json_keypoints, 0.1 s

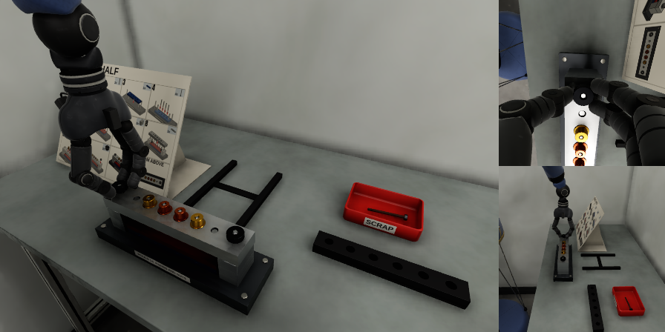R 578 5 126, 0 0 -100, 100 -1 0, 20, tips 0 -22 177, 15 21 178, -15 20 178. Base. Camera 319 -420 435, 74 40 -54, 47 -88 -1
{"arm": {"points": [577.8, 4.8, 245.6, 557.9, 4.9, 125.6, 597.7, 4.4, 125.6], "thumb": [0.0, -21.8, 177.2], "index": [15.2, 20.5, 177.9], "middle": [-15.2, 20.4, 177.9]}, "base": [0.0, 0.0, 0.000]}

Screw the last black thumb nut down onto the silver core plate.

{"arm": {"points": [578.5, 4.9, 245.6, 566.2, 5.0, 125.6, 591.1, 4.5, 125.6], "thumb": [0.0, -18.8, 175.3], "index": [15.2, 20.8, 177.5], "middle": [-15.2, 20.7, 177.6]}}
